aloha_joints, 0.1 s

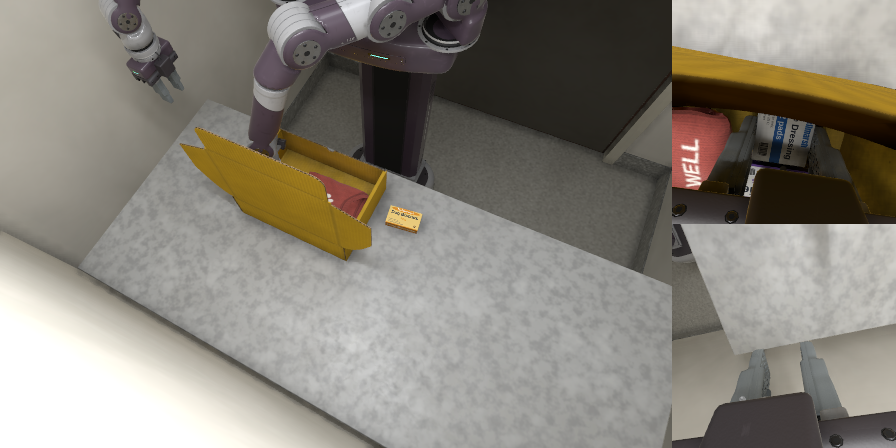R joints 30 29 10 112 0 29 -116, 377 -369 261, -1 0 -100, 100 -6 -1, 31. L joints -40 86 -11 83 155 -14 -118, 447 -103 24, 17 -1 -98, -2 -100 1, 49. Torso joints 884. Base. Camera 808 362 1047, -33 -25 -91, -45 89 -8
[-0.693, 1.502, -0.186, 1.457, 2.709, -0.246, -2.056, 0.52, 0.516, 0.509, 0.174, 1.963, -0.001, 0.502, -2.027, 0.33, 0.884, 0.000, 0.000, 0.000]

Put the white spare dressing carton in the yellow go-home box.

[-0.694, 1.508, -0.190, 1.444, 2.726, -0.266, -2.074, 0.68, 0.516, 0.509, 0.174, 1.962, -0.001, 0.502, -2.027, 0.33, 0.884, 0.000, 0.000, 0.000]
